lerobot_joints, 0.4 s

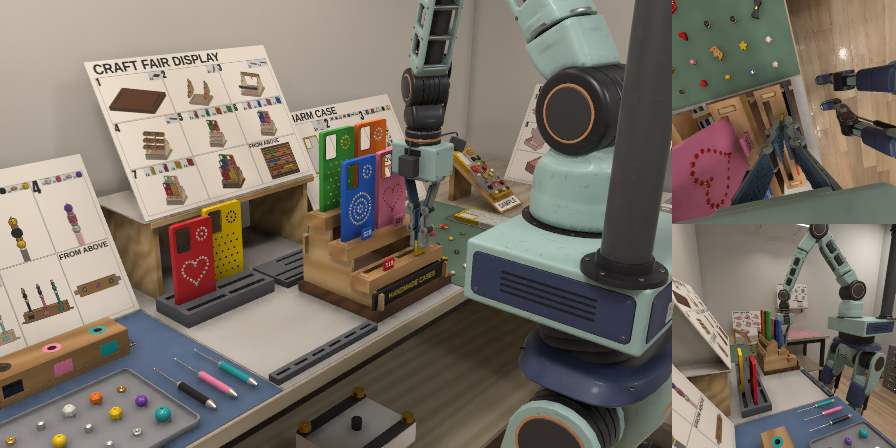R joints 11 32 -11 126 13 22 57, 386 -141 109, 0 -2 -100, -100 0 0, 3. Torso joints 440. Base. Camera -320 854 575, 64 -69 -34, -73 -68 0
{"j1.pos": 10.8, "j2.pos": 32.3, "j3.pos": -11.3, "j4.pos": 126.4, "j5.pos": 13.4, "j6.pos": 21.9, "j7.pos": 57.4, "grip.pos": 2, "t1.pos": 440.4, "forward.pos": 0.0, "left.pos": 0.0, "turn_left.pos": 0.0}

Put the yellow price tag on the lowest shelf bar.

{"j1.pos": 11.5, "j2.pos": 33.9, "j3.pos": -10.5, "j4.pos": 126.3, "j5.pos": 14.0, "j6.pos": 20.2, "j7.pos": 56.9, "grip.pos": 0, "t1.pos": 440.4, "forward.pos": 0.0, "left.pos": -0.2, "turn_left.pos": 0.0}
